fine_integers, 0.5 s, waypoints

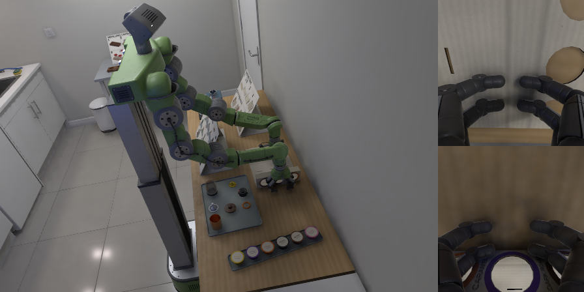R 521 -143 6, 0 1 -100, -100 -1 0, 46, tips 18 -31 131, 18 31 131, -18 31 131, -18 -31 131. L 555 88 -4, 1 0 -100, 0 100 0, 16, tips 18 17 127, 18 -15 127, -18 -16 127, -18 16 127. Base. Camera 257 -1237 1203, -1 79 -61, 98 -11 -15
52075,-14329,640,-22284,22065,51,4605,1832,-3069,13061,1842,3137,13054,-1842,3123,13051,-1842,-3091,13080,55480,8842,-382,-51,31295,9,1630,1842,1715,12709,1842,-1516,12699,-1842,-1615,12739,-1842,1638,12741,0,0,0

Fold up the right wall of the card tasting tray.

52166,-13260,1855,-22343,22087,30,4589,1832,-3062,13060,1842,3145,13045,-1842,3109,13061,-1842,-3089,12980,54989,8952,-1549,-74,31385,-12,2393,1842,1995,13066,1842,-2023,13056,-1842,-1993,13004,-1842,1966,13006,10,2,-1
